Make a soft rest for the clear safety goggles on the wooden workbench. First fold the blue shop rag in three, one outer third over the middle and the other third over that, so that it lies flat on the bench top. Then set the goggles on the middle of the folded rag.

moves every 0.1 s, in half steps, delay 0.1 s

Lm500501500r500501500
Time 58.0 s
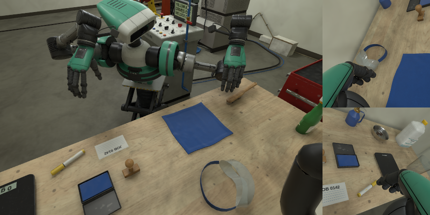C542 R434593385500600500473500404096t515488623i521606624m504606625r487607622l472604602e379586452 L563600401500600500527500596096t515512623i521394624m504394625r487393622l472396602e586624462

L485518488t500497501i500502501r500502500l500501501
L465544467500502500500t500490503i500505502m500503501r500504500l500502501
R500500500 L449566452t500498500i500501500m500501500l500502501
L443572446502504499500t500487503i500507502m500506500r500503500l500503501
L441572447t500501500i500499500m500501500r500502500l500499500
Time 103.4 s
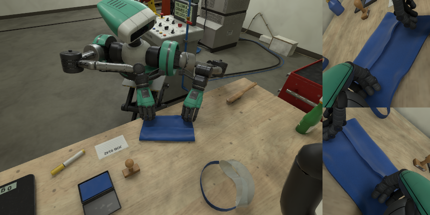C542 R484651406500600500529500404039t515520625i521574626m504574625r488575622l473576609e392599442 L530652404500600500550500587040t515481625i521426626m504426625r488425622l472422609e586636490

R502506496t500506499i500497499r500494500l500494500 L497508495t500494499i500503499r500507500l500507500
R505504492t500503500i500497500r500498500l500498500 L496506490t500488498i500506499m500502500
R505502490t500505500i500495500m500496500r500495500l500496500 L495506492t501483496i500508498m500503499
R504502491i500491500m500491500r500495500l500495500 L495504492t501486497i500507499m500503500r500502500l500502500
R504502491t500504500i500496500m500491501r500495500 L495504492t501491498i500506499m500502500r500502500l500503500
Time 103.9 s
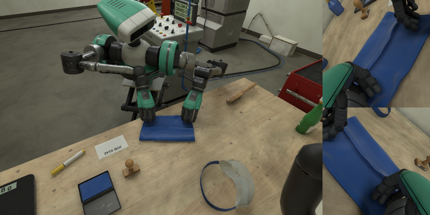C542 R485652404500600500528500404031t515524624i521569625m504571624r488570622l473572609e393600442 L530653402500600499550501587023t516469623i521432624m504430624r488431622l472429609e586636488

R504502491t500508500i500496500m500490501r500495500l500495500 L495502492t500495499i500505500m500502501r500503500l500504500
R504504491t500505500i500496500m500496500r500495500l500495500 L495502492t500496499i500504500m500502500r500504500l500504500e504486488
R502504492t500504500m500495500r500495500l500495500 L496502490i500503500l500503500
R502502492t500504500i500497501m500495500r500495500l500495500 L496502490t500497500i500503500m500502501r500503500l500503500
R502502492t500505500i500497501r500495500l500495500 L496502490m500501501r500502500l500503500
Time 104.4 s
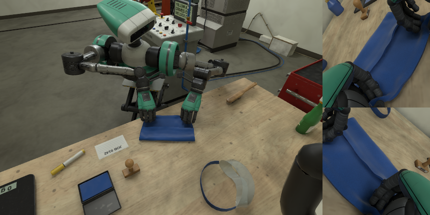C542 R485653402500600500529500404013t515532625i521560625m504559624r488561622l472563609e394601441 L528653400500600499550501587006t516460620i520441623m504436623r488437622l472434609e587633486

Rt500505500i500497501m500496501r500494500l500495500 Lt500496499i500502500m500502501r500502500
R501496497t500506499i500496500m500496500r500494500l500495500 L498496497t500495499i500503500r500503500l500503500
R501484494t499506499i500495500m500495500r500494500l500495500 L497482495m500501501
R501468487t499506500i500494500m500494500r500494500l500495500 L496466486t500494498i500504499m500502500r500502500l501502500
R502452477i500493499r500495500l500495500 L496450474t500493498i500505499m500503500r500502500l501502500
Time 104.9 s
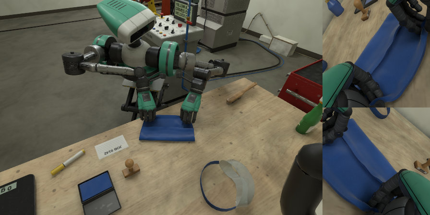C542 R486651401500600500528500404003t515536625i521555626m504553626r488552622l472555609e395600441 L528652399500600500550500587004t516459621i521441624m504438624r488441622l472439609e587633484

R501450464t500502499i500492498m500494499l501495500 L497448462r500502500l500502500
R502456450t501512496i500492497m500495497 L498456447i500506499r500502500l500502500
R500476439t501520494i499490497m500494497 L497476436t500493497i500507498m500502499r500502500l500502500
R498498433t502525492i499489496m501494497 L497496431m500503499r500502500
R496518437m501494497 L499516437t501492497
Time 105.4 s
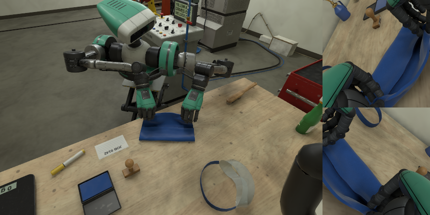C542 R486641391500600500529500404000t516536626i521552626m503550626r488547622l473549609e398597441 L527641388500600500550500587002t516458622i521442625m504441624r488443622l472441609e588625470

R496530448i498487495 L499530449l500501500
R499528468 L499530465i499507498
R500516486m501493496 L499518484
R501502497
Lt501491497r500501500l500501500
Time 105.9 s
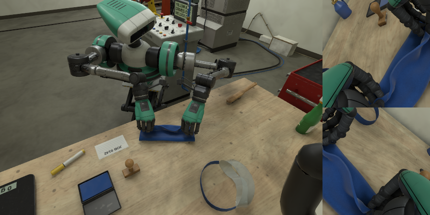C542 R485647379500600500529501404000t515537626i520552626m504550626r488547622l473548609e401601440 L526647377500600500550500587001t516458622i521442625m504442624r488445622l472443609e587621463

Li500508497
Lm500502499
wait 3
Rl499501500
Rt501513495i500495498m499501498r499507501l498506501 Lt500499500i499502499m500497501r500495501l499495501
Rt500495499i501511501m499515500r499517501l498519501 Lt499513502i499491500m500489501r500487501l499488501
Rt500483499i501521499m500519500r499525500l500526500 Lt499523502i500484500m500484501r500484500l500484501
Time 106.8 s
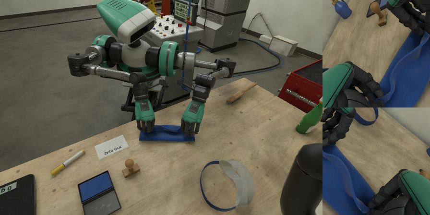C542 R485646379500600500529500404000t515537625i521554627m504552626r487551623l471552610e401601440 L526647377500600500550500587002t516458622i521441625m504440624r488443622l472441610e587621464

Rt500480499i500520499m501522499r501518500l501519499 Lt499522502i500484501m500487501r500489499l500488500
Ri500514498m500513499r501509499l501510499 Li500491500r500490499l501491499
Rt500494500i500505500r501505499l501505499 Ll501494499
Ri500501500
hold
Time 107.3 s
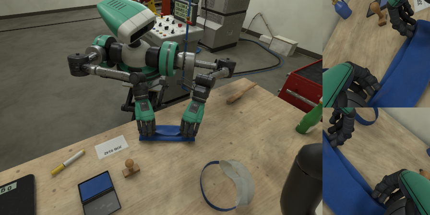C542 R485646379500600500529500404043t515518624i521576625m504575625r488574622l472577609e401601440 L526647377500600500550500587041t515481624i521425625m504425626r488425621l472423609e587621464

hold
R500498500t500498500i500502500m500502500r500503500l500502500 L500496500t500502500i500498501m500497500r500498500l500498500
R500484500 L500482500
R499468503 L503466498i500499500l500498500
R495454508 L509452492500502500500t500505500i500495500m500495500r500495500l500495500
R489450512 L517442482496506498500t500502500i500498500m500499500r500498500l500498500
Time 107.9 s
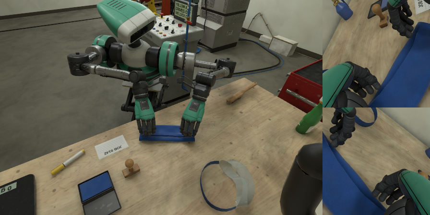C542 R485642380500600500528500404046t515516625i521577625m504577625r488578622l472580609e401599440 L527643377500600500550500587046t515484624i521423626m504422626r488422621l473420609e586620462

R478446521 L531434462492516495500t500506500i500494500m500494500r500494500l500494500
R464446529 L542434443489526490500t500502500i500499500m500498500r500498500l500498500
R456452535 L550438429485534488500t500507500i500494500m500493500r500494500l501496500
R451458535 L553444422483538485500t500502500i500498500m500498500r500498500l500499500
R450462536 L559456416482538486500t500505500i500495500m500495500r500495500l500498500
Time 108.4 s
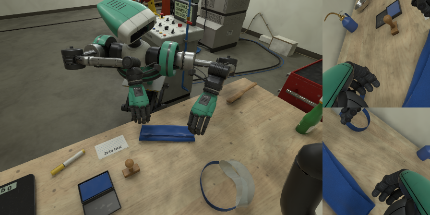C542 R478630386500600500528500404046t515516625i521577625m504577625r488578622l472580609e392593444 L536627363505599491566504575060t514491625i521416626m504415626r487415622l473414609e583611453

R450462541 L561468412482538486500m500498500r500497500l500497500
R450464541 L565482412482538486500t501504500i500497500m500497500r500497500l501499500
R453466539 L566492414482536486500l500498500
R462470533 L567504415484532486500r500499500l500498499e453474435
R470476528 L564512418485528488500e442484430
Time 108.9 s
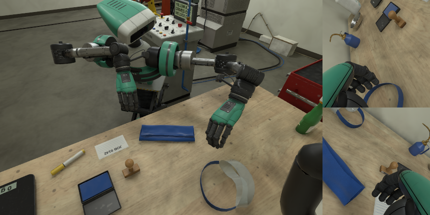C542 R467622395500600499528499404046t515516625i521577625m504577625r488578622l472580609e381591448 L550621343511596475586504551068t515495625i521412626m503412626r487412622l473412609e576603442

R482484516 L553518429489522490500
L541520444490516492500
L534522455493512493500
L527532467494508494500
L518540477496506498500
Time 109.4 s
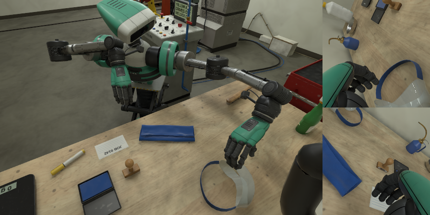C542 R463618399500600500528500404046t515516625i521577625m504577625r488578622l472580609e377589451 L563626325512593464594501533068t515495625i521412626m503412626r487411622l473409608e556600422

L511530488
L504514495
hold
hold
hold
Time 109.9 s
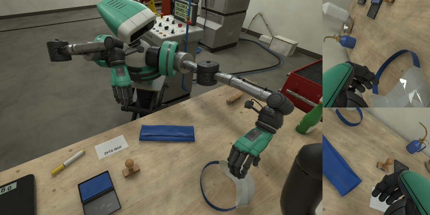C542 R462618399500600500529500404046t515516625i521577625m504577625r488578622l472580609e377589451 L565631323512592463595501531068t515495625i521412626m503412626r487411622l473409608e550601418

hold
L504518500496500498500t500498500m501502500r500502500l500502501
L506536501493500497500t500497500m501501500
L508548505492500498500t499500500i500499500r500501500l500503501
L504544502t500497500i500503500m500503500r500503500l500503500
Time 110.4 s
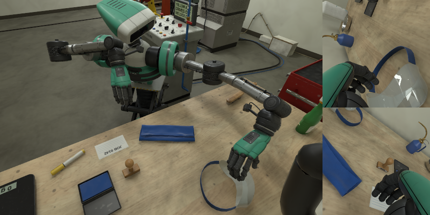C542 R463618399500600500529500404046t515516625i521577625m504577625r488578622l472580609e377589451 L566637323513590460595500532066t515494625i521412626m504413626r487413622l473411609e560605425

R498500501 L501536502r500502500e518504514
L497520499t500497500e505496508
Lt500497500i500500499e502498503
L501500502t500491500i500503500m500503500
Lt500490499i500504500m500504499r500506500l500505500
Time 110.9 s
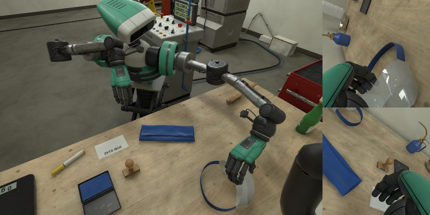C542 R462618399500600500529500404046t515516625i521577625m504577625r488578622l472580609e377589451 L566642323513590459595501531060t515490625i521415625m504416626r487414622l473413609e563605426

Lt500499500i500503500m500503500r500503500l500504500
L501498502499500498500t500498500i500507500m500507500r500508500l500508500
Lt500493500i500511500m500512500r500511500l500511500
L500500500t500489500i500512500m500512500r500512500l500512500
Lt500501500i500502500m500501500r500501500l500504500
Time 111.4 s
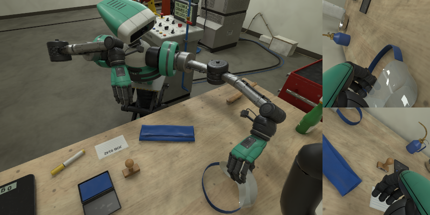C542 R462618399500600500529500404046t515516625i521577625m504577625r488578622l472580609e377589451 L566641323514590458595500531041t515482625i521425626m504427625r487425622l473426609e563605427

Lt500495499i500501499r500501500
Lt500488498i500503499m500498499r500502499
L500498500t500485497i500505499m500501499r500502499
L500494500t500487498i500506499
L500486500t500485497i500510498m500504499l500503500
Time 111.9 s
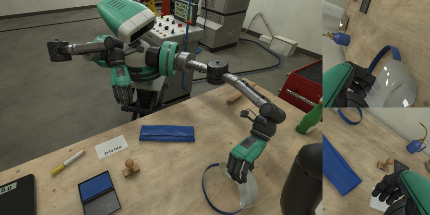C542 R462618399500600500529500404046t515516625i521577625m504577625r488578622l472580609e377590451 L566641323514590458595500531039t516480624i521425625m504427625r487424622l473427609e563605427

L498474501r500502500
L496462505
L490450511
L488450515
L493468511
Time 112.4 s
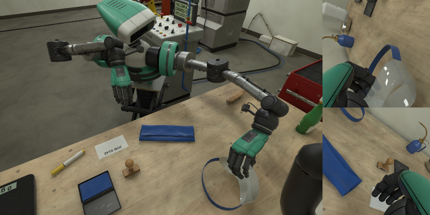C542 R462618399500600500529500404046t515516625i521577625m504577625r488578622l472580609e377589451 L565633324514590458595500531038t515480624i521425625m504428625r487424622l472430609e563603427

hold
L500498500
hold
L498498501
L485494517500502500500
